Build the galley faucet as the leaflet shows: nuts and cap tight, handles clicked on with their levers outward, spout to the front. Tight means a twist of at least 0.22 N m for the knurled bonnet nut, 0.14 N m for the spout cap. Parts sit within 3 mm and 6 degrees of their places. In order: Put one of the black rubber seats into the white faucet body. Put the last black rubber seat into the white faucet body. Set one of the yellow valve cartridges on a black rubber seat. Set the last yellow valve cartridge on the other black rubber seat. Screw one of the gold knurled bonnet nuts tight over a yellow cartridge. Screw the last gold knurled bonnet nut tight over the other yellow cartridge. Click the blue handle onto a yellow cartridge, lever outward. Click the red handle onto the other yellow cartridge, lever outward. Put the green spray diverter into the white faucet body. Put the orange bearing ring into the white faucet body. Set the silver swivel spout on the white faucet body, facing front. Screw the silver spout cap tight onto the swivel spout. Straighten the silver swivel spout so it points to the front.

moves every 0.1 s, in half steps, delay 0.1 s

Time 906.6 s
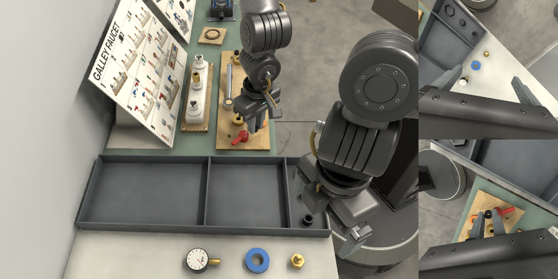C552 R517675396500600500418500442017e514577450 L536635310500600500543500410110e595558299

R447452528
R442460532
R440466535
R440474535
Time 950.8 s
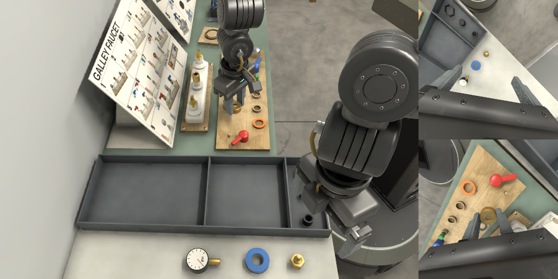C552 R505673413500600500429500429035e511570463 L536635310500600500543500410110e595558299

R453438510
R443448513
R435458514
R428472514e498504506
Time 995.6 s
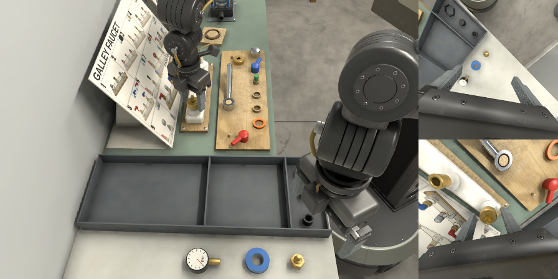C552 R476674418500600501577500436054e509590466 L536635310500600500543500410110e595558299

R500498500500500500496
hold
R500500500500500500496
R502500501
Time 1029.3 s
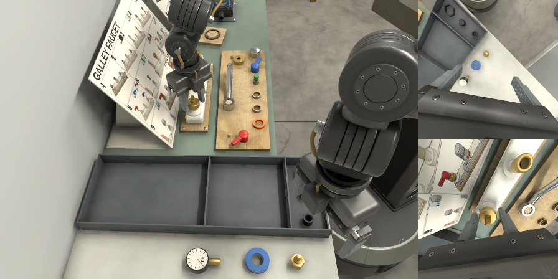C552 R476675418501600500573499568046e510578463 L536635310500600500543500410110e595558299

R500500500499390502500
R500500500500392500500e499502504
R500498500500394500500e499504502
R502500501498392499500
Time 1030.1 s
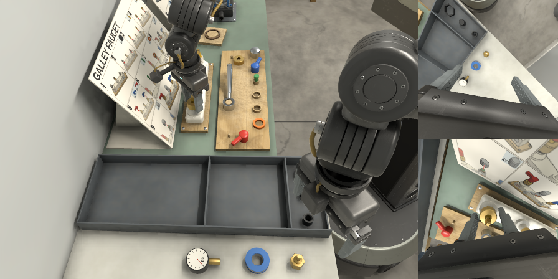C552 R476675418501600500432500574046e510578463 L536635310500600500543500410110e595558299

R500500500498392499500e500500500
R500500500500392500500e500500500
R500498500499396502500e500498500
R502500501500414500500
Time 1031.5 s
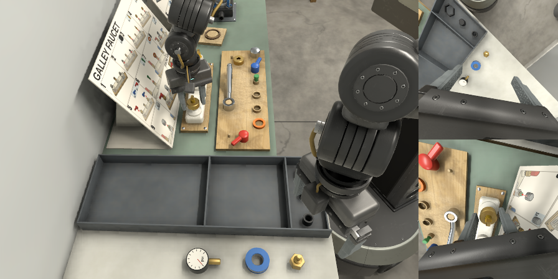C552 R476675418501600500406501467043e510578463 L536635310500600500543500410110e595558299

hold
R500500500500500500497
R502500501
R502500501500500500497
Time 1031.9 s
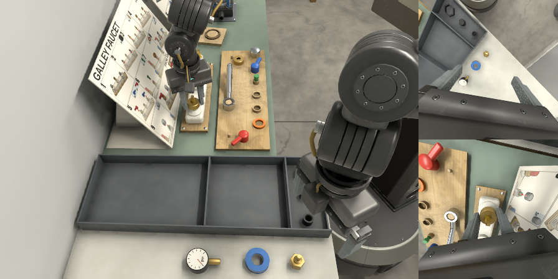C552 R476675418501600500406501467037e510578463 L536635310500600500543500410110e595558299

hold
R502500501500500500497
hold
R502500501500500500497
R502500501500500500497
R502500501500500500497
R502500501500500500497
R502500501500500500497
R502500501500500500497
R502500501500504500497
R502500501500518500497
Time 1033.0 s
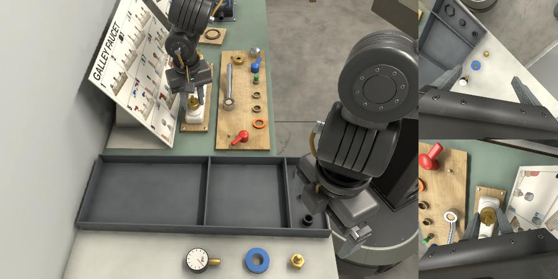C552 R476675418501600500406501467036e510578463 L536635310500600500543500410110e595558299

R502500501502534501497
R502502501502556501497
R502502501500572500500
R502502501500582500500
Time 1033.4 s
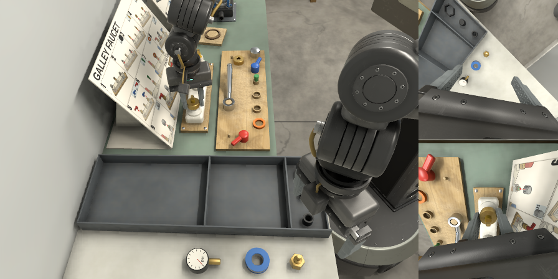C552 R476675418500600500401500489036e510579463 L536635310500600500543500410110e595558299

R502502501500584500500
R502502501500584500500
R502502501500584500497
R502500501500582500497
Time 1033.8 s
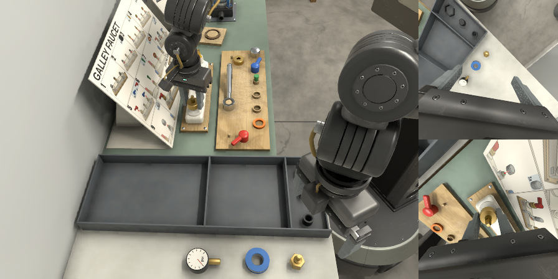C552 R476675418500600500412500547036e509583465 L536635310500600500543500410110e595558299

R502502501501584498500
R502502501501584498500
R502502501500582500500
R502500501502582501500
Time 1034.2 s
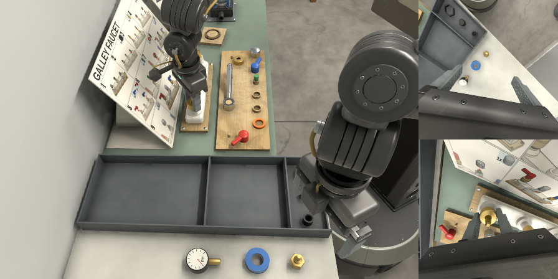C552 R476675418501600500453500588036e509587465 L536635310500600500543500410110e595558299

R502502501502582501500
R502502501500582500500
R502502501500584500500
R502500501501582498500
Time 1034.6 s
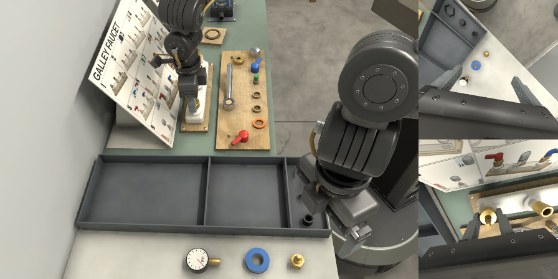C552 R476675418500600500510500599036e509590466 L536635310500600500543500410110e595558299

R500502500501580498500
R500502500500562500500
R500502500502542501500
R500500500500480500500
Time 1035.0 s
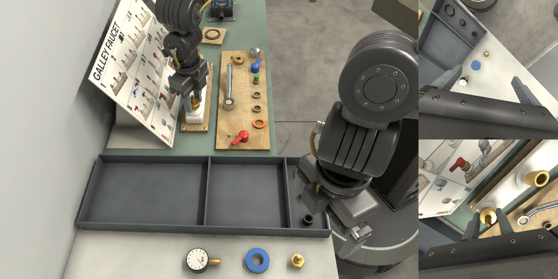C552 R476675418501600500560500580036e509593466 L536635310500600500543500410110e595558299

hold
hold
hold
hold
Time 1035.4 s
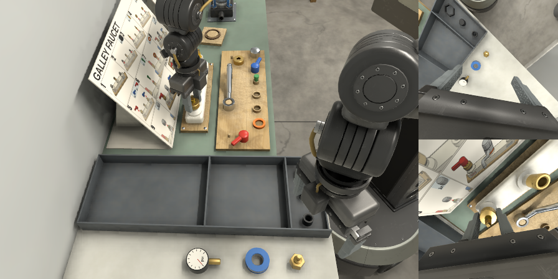C552 R476675418501600500553500585036e509593466 L536635310500600500543500410110e595558299

R502498501500500500492
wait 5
R500498500500502500500
R500498500500506500500e502492501
R500498500500508500500
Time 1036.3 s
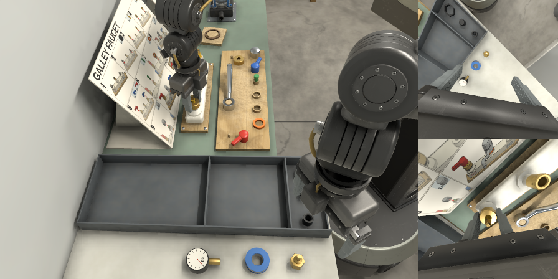C552 R476675418501600500553499585035e509593466 L536635310500600500543500410110e595558299

R502498501500508500500
R502498501500508500500e498490499
R502498501500508500500
R502498501500508500500e498488499
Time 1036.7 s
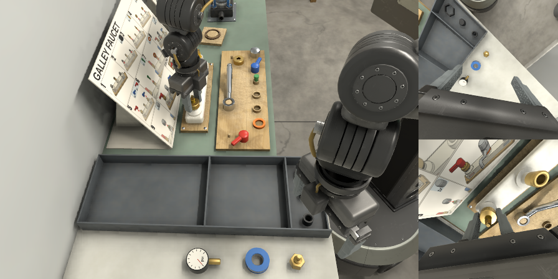C552 R476675418501600500557499582035e509591466 L536635310500600500543500410110e595558299

R502498501500508500500
R500498500500506500500
R500498500500504500500
R500498500500504500500
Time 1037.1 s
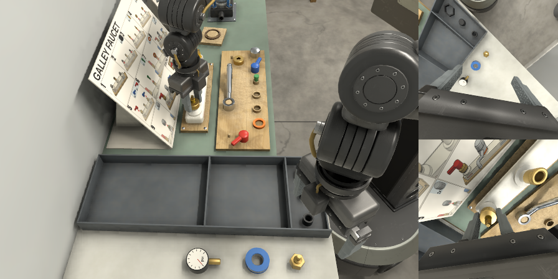C552 R476675418501600500561500580035e509590466 L536635309500600500543500410110e595559299

R500498500500504500500e501492498
R500498500500504500500
R502498501500504500500
R502498501500504500500
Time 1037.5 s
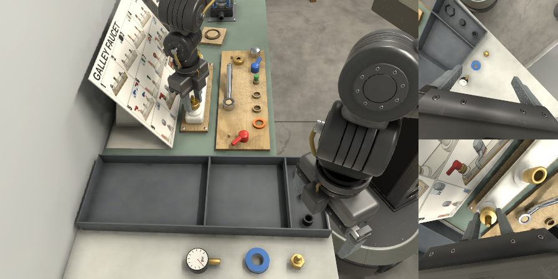C552 R476675418501600500562500579035e509589466 L536635310500600500543500410110e595558299

R502498501500504500500
R500498500500504500500
R500498500500504500500e500492497
R500498500500504500500
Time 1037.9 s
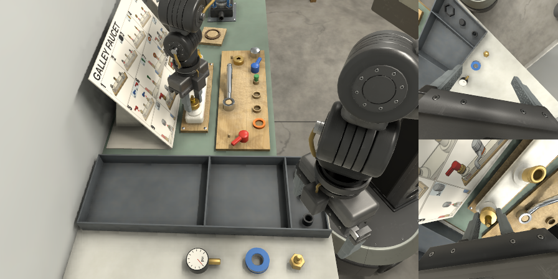C552 R476675418501600500563500577035e509589466 L536635310500600500543500410110e595558299

R500498500500504500500
R500498500500504500500
R500498500500504500500
R500498500500504500500
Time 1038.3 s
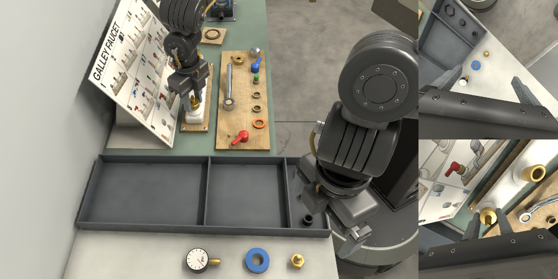C552 R476675418501600500565500576035e509588466 L536635310500600500543500410110e595558299

R500498500500504500500
R500498500500504500500e501490498
R500498500500504500500
R500498500500504500500
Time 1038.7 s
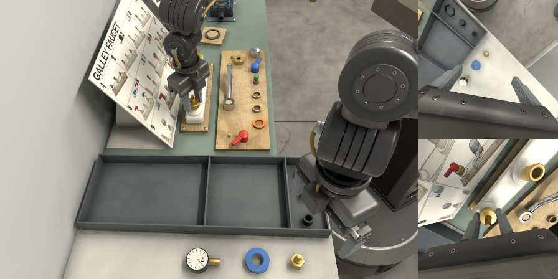C552 R476675418501600500566500575035e509588466 L536635310500600500543500410110e595558299

R500498500500504500500
R500498500500504500500
R500498500500506500500
hold
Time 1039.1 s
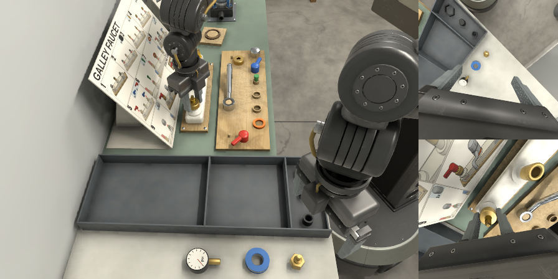C552 R476675418501600500567500574035e509587466 L536635310500600500543500410110e595558299

Re501492498
R500498500502504501500
hold
R500498500500504500500
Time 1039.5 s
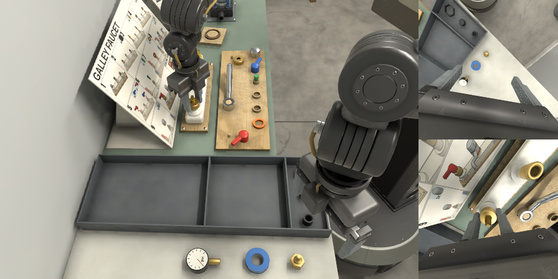C552 R476675418501600500568499573035e509586465 L536635310500600500543500410110e595558299

R500498500500506500500
hold
R503498500500504500500e500492500
R503498500500506500500
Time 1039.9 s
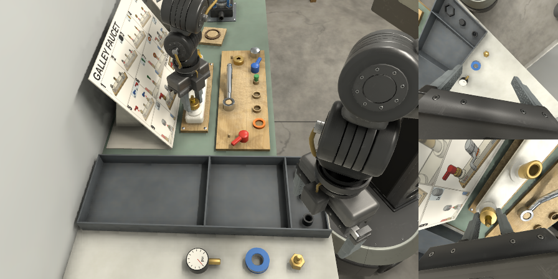C552 R476675418501600500570500572035e509586465 L536635310500600500543500410110e595558299

R503498500500508500500
R500498500500508500500
R500498500500510500500
R500498500500510500500
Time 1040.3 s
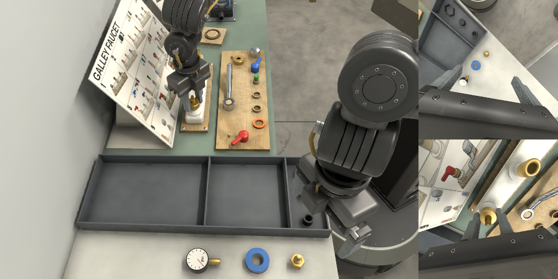C552 R476675418501600500572500569035e509586465 L536635310500600500543500410110e595558299

R500498500500510500500
hold
R500500500500506500500
hold
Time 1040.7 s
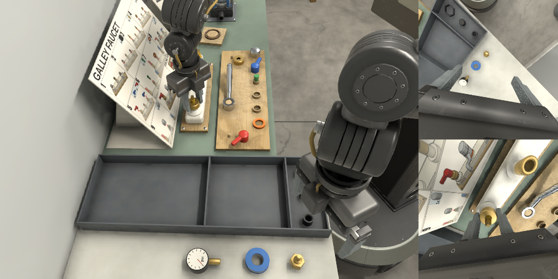C552 R476675418501600500576500565035e509586465 L536635310500600500543500410110e595558299

R502500501500504500500
R502500501500504500500
R500500500500506500500
R500498500500506500500e500494497
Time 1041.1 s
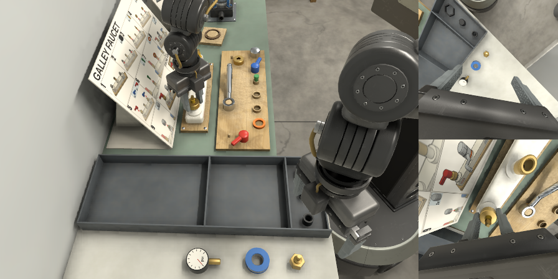C552 R476675418501600500577500564035e509586466 L536635310500600500543500410110e595558299

R500498500500508500500
R500498500500510500500
R502498501500510500500
R503498500501508498500
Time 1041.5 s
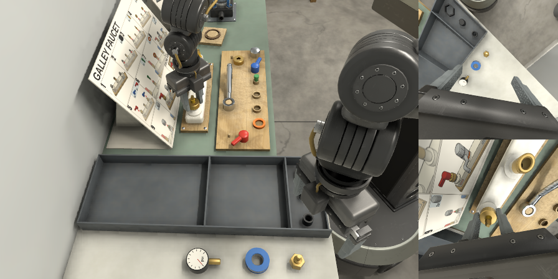C552 R476675418500600500579500561035e509585465 L536635310500600500543500410110e595558299

R503498500501508498500
R503498500500510500500
R500500500500510500500e501496498
R500498500500508500500
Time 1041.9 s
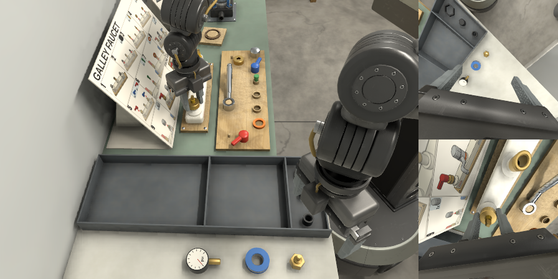C552 R476675418501600500583499556035e509586465 L536635310500600500543500410110e595558299

R500498500500508500500e502490497
R500498500500508500500
R502500501500508500500
R502500501500508500500
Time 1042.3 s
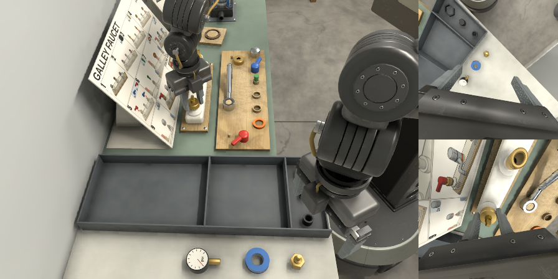C552 R476675418501600500585499552035e509584465 L536635310500600500543500410110e595558299

R502500501500508500500
R502500501500508500500
R502498501501510498500
hold
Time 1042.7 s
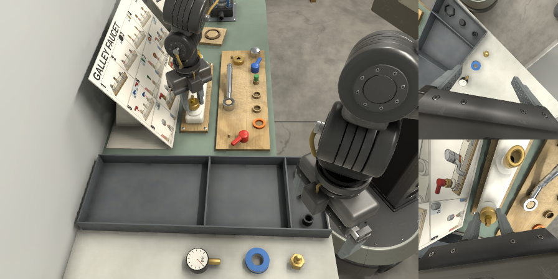C552 R476675418501600500588500548035e509584465 L536635310500600500543500410110e595558299

R500500503500506500500
hold
R500500503502504501500
R502500501502506501500
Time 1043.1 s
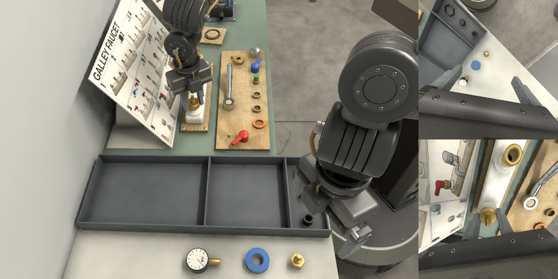C552 R476675418501600500589499545035e509585465 L536635309500600500543500410110e595558299

hold
hold
R502500501501504498500
hold
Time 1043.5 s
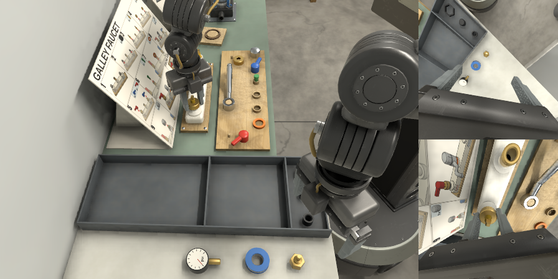C552 R476675418500600500590500544035e509585465 L536635310500600500543500410110e595558299

R502498501500506500500
hold
hold
R500498503501504498500
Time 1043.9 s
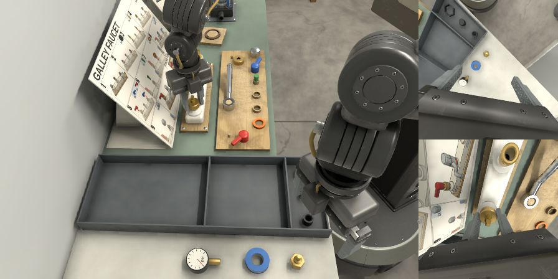C552 R476675418500600500591500542035e509585465 L536635310500600500543500410110e595558299

R500498503501506498500
hold
R502498501500504500500
R502498501500504500500
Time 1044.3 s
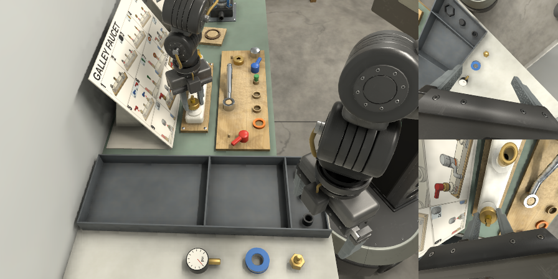C552 R476675418501600500591499541035e509585465 L536635309500600500543500410110e595558299

R502498501500506500500
R502498501500500500500
hold
hold
hold
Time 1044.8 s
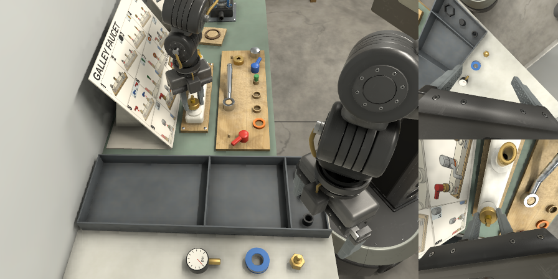C552 R476675418501600500592499540035e509585465 L536635310500600500543500410110e595558299

hold
R502498501500500500500
R502498501500502500500
R502498501500504500500
R502498501500506500500
R502498501500508500500
R502498501500508500500
hold
